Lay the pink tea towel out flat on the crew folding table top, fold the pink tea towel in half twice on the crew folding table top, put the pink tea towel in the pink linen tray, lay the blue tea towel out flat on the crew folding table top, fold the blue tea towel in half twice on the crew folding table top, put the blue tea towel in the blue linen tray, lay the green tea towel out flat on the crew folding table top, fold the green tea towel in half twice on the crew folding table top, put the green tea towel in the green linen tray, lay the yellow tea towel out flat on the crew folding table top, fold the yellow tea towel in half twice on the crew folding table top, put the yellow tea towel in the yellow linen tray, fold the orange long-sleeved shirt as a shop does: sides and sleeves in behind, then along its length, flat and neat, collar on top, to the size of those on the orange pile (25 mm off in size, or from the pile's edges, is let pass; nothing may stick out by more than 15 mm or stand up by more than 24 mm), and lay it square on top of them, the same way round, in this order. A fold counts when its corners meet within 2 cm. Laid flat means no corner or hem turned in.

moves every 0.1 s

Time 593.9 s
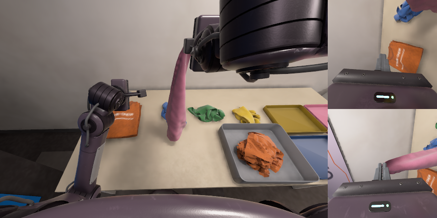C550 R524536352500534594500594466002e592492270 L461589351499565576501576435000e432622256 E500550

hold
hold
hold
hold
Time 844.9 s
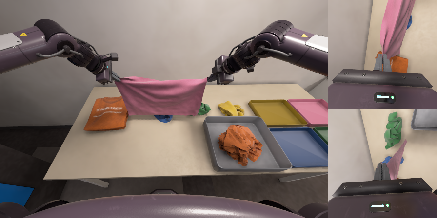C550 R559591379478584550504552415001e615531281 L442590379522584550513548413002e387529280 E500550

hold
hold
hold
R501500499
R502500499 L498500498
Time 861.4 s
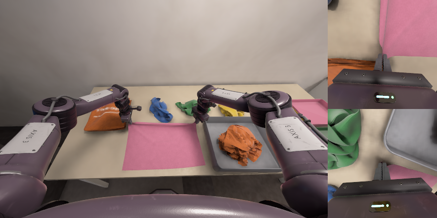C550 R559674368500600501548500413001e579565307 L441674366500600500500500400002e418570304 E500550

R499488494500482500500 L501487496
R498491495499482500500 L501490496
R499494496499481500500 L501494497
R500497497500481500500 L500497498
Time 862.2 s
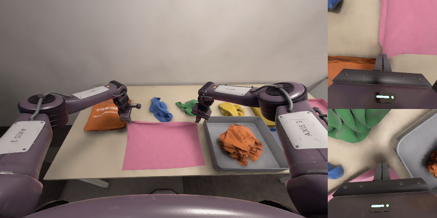C550 R558669366500600500588500452001e582558307 L441668365500600500500500400002e414566304 E500550

R500498498500482500500e499501500 L501498498
R500500497500481500500
R500499498500481500500 L500499498
R500499498500482500500 L500498497
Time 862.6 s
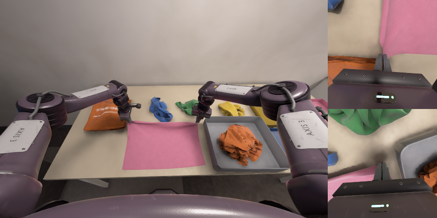C550 R558668366500600500598500479001e582557307 L442667365500600500500500400002e414565304 E500550

R500500498500482500500e498501500 L500498497
R500499498500482500500e498501500
R501499498500482500500e498500500 L500499498
R500499498500481500500e498500500 L501499498
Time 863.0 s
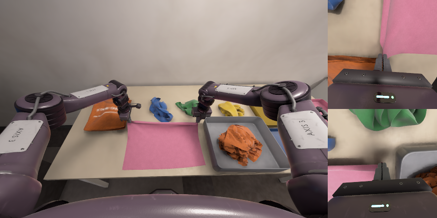C550 R558667365500600500600500503001e583557307 L442666364500600500500500400002e414565303 E500550

R500499497500481500500e499499500 L500499498
R500498497500482500500 L500498498
R501498498500482500500
R501498498501481500500e500500500 L499499498
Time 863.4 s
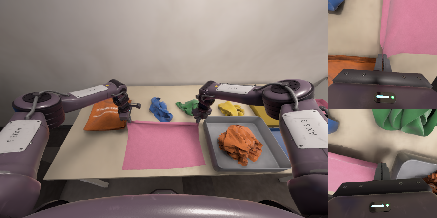C550 R558666365500600500594500534001e583556307 L442665364500600500500500400002e413564303 E500550

R501499498500482500500e499502500 L499499498
R501500498500485500500 L500499498
R500500498500489500500
R500499499500493500500 L499499498
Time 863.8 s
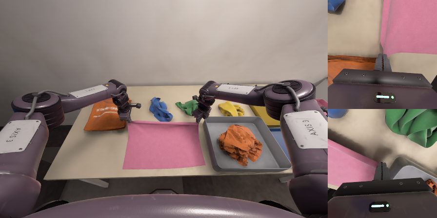C550 R558666364499600500584500555001e584556306 L442665364500600500500500400002e413564303 E500550

hold
hold
hold
R501501498500500499520
hold
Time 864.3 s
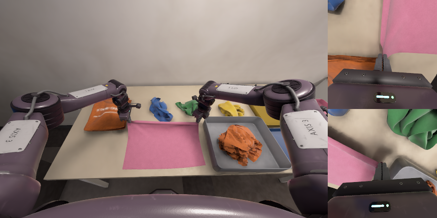C550 R558666364500600500582500557001e584556307 L442665363500600500500500400002e412564303 E500550

hold
hold
hold
R500500499
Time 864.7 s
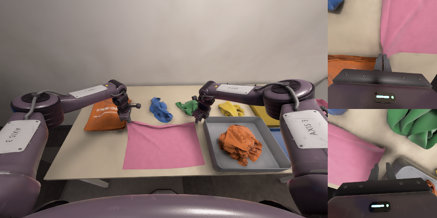C550 R558666364500600500582500557021e584556307 L442665363500600500500500400002e412564303 E500550

R500499499501500501515
R500494499 L500500499
R501489499500500500500
R502483498
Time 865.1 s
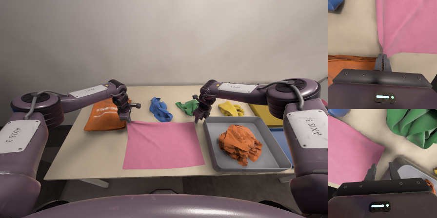C550 R559665364500600501582500557036e585554306 L442665363500600500500500400002e412564303 E500550

R502479498
R502480498
R501485498
R501493498
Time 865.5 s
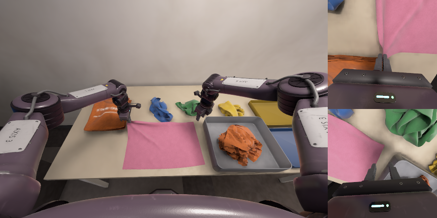C550 R559656364500600500582500557036e588549305 L442665363500600500500500400002e412564303 E500550

hold
hold
hold
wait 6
L500506501
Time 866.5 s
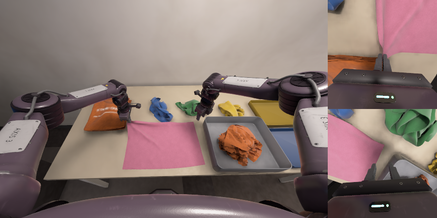C550 R560655364500600500582500557036e588549305 L442665363500600500500500400002e412564303 E500550

L500513503
L499520503
L500522504500500500515
L500520503500500500514
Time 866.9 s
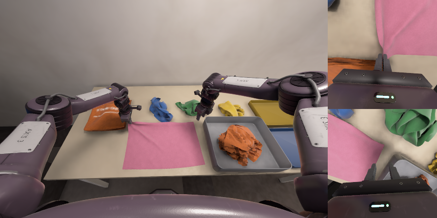C550 R560655364500600500582500557036e588549305 L442673365500600500500500400002e418569304 E500550

L500513502501500500531
L500501501
L500489500
L500479499
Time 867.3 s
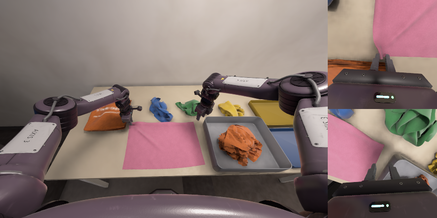C550 R560655364500600500582500557036e588549305 L442674366500600500500500400016e419569305 E500550

L500475498
L500476498
L499481498
L499489499
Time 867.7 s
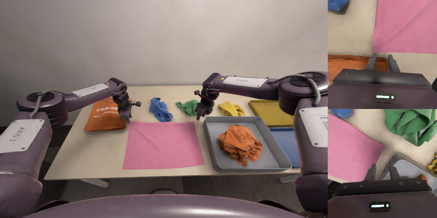C550 R560655364500600500582500557036e588549305 L442664367500600501500501400033e414564304 E500550

hold
hold
L501501498
hold
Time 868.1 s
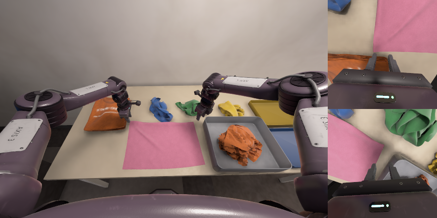C550 R560655364500600500582500557036e588549305 L442663366500600500500500400033e414563304 E500550

R500501496500502500500 L500500495500501500500
R500501492500505500500 L499500491500502500500
R500502486500509500500 L500500483500505500500
R500503481500513500503 L501500476500508500500
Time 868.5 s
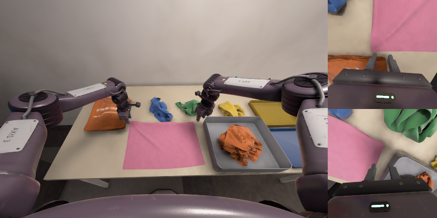C550 R560656361500600500586500551036e591549303 L442663363500600500496500400033e411563302 E500550

R501504477500516500500 L501499472500509500500
R501504476500517500500 L500499471500509500500
R501505476500517500500 L500500471500509500500e484493491
R500505476500517500495 L500500470500509500500
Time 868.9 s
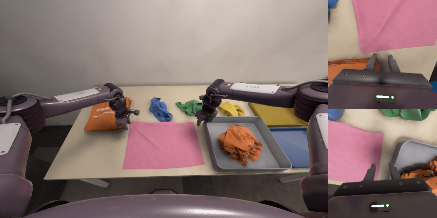C550 R560657353500600500595500531039e598550300 L442662352500600500484500401033e402561298 E500550

R499505476500517500500 L500500471500509500500
R500505476500517500500 L501500471500510500500
R500505477500517500500 L500500471499510500500
R500505477500518500500 L500500471499509500500
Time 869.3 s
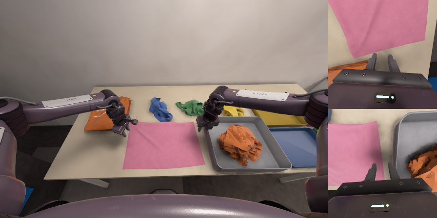C550 R560659342500600501600500502034e604553295 L442662339500600500468500405033e395560292 E500550

R500505476500518500500 L500501471500509500500
R501505476500517500500e509501492 L501501471500509500500
R500505476500516500503e508501492 L500502471500510500500
R500506476500516500500e508503492 L499503472500509500500
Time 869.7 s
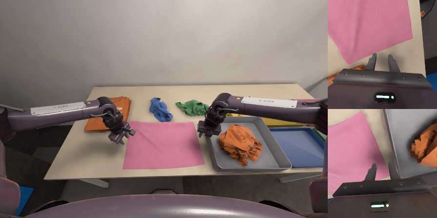C550 R560661333500600501598500478034e609554291 L442662328500600501456500410033e390559287 E500550

R500510474500515500500e508504492 L499507471500508500500
R499513473500514500500 L500511470500508500500e493501492
R499515472500513500503 L500513471500507500500
R500517471500512500496 L500514472499506500500
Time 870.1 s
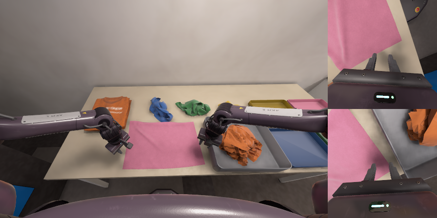C550 R560666321500600501589500455037e612557287 L442666314500600501445501417033e386560283 E500550

R500518471500512501500 L500515471499507500500
R500517471500512501500 L500515472500507500500
R501517472500512500506 L500515473500506500500
R500515476500510500500 L500514476500505500500
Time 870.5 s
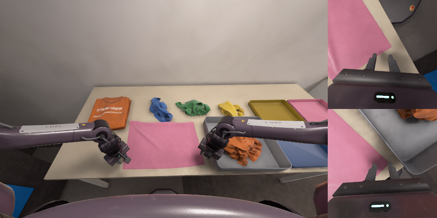C550 R560673309500600500579500439033e615562283 L442672302500600500436500423033e384563280 E500550

R500511483500507500500 L499510483500504500500
R500507489500505500500 L499507489500503499500
R500504495
hold
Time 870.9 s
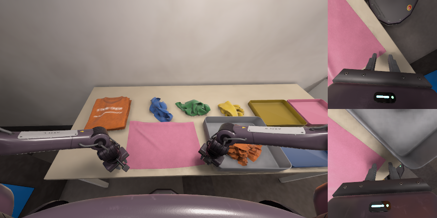C550 R560677304500600500574500433033e616564281 L442675297500600500433500426033e383565278 E500550

hold
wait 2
L501501499
hold
hold
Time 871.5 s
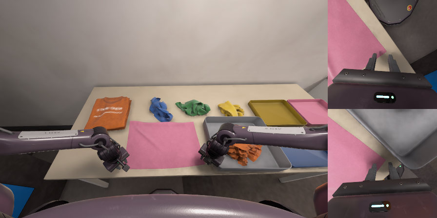C550 R560677304500600500574500433033e616564281 L442675297501600500433500426033e383565278 E500550

hold
R500503499 L500504499
R500507499 L500509498
R500513499 L500515497
R499517499 L500519498
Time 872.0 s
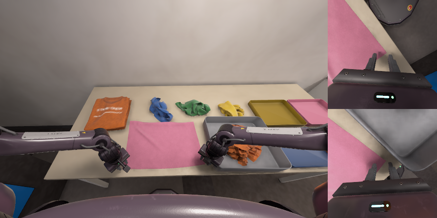C550 R560678304500600500574500433033e615565282 L442678297501600500433500426033e384566279 E500550

R500517499 L499518498
R500515498 L499515499e505503505
R500511499 L499512499
R500509499 L499509500
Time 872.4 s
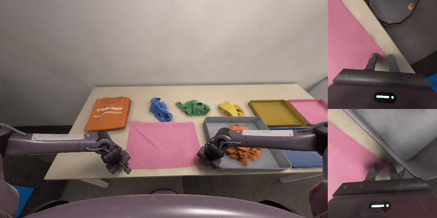C550 R560686303500600500574500433033e614568283 L442685297500600500433500426033e386569280 E500550

R500506499 L500507498
R499504499
L500504499
hold
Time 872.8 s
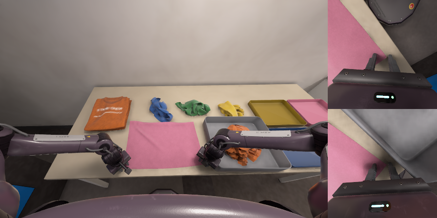C550 R560687304500600501574501433033e613569284 L442687297501600500433501426033e386570281 E500550

hold
R500503499499500500495 L500503499500500501495
hold
hold
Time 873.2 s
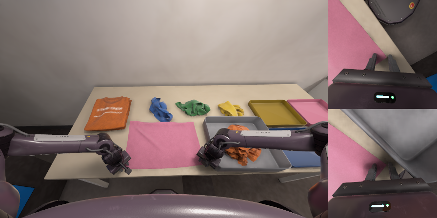C550 R560687304500600500574500433033e613569284 L442687297500600501433501426033e386570281 E500550

R500503498500500500505 L500504499499500500505
L499504498
hold
R500503498500500499495 L499503498500500500495
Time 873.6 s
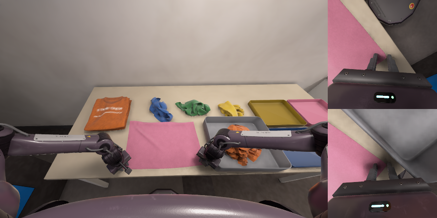C550 R559687304499600501574501433028e613569283 L442687297501600500433501426028e386570281 E500550

R499503499 L500503499
R499503499499500500495 L500503499499500501495
R499503499
R499503499499500500495 L500504499500500501495
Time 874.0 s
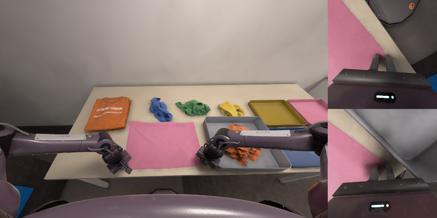C550 R559687304500600501574501433019e613569284 L443687298500600500433500426018e387570281 E500550

L500503500500500500500
R499503499500500499496 L500503499500500500496
R499503500 L500504500
R499503500500500500497 L500503500499500500497
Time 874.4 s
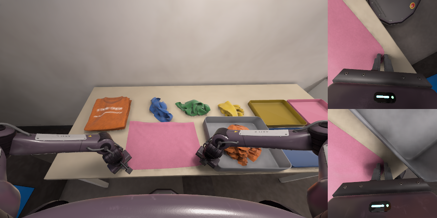C550 R558687304500600501574500433010e612569285 L443687298500600501433501426009e387570282 E500550

R499503500
R499503500500500500495 L500504500500500501495
L501504500
R499503500 L501504501
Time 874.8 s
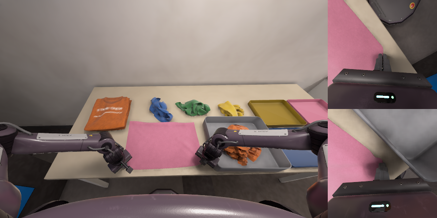C550 R558687305500600501574501433000e612570285 L443687299500600500433500426001e387570283 E500550

L501503501
R499503501 L501503501
hold
hold
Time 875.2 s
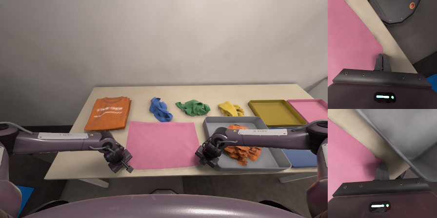C550 R558687305500600501574500433000e612570285 L444687299500600500433500426001e388570283 E500550

R499503500500500500500
hold
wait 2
R500502500
R500501500500500500514
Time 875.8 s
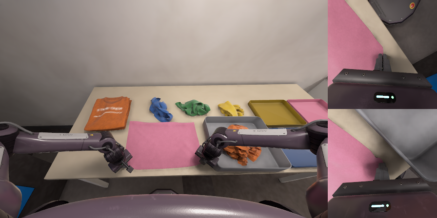C550 R558687305500600500574500433000e612570285 L444687299500600500433500426001e388570283 E500550

R500498499500500500506
R500494498500500500533
R502492497
R503493497
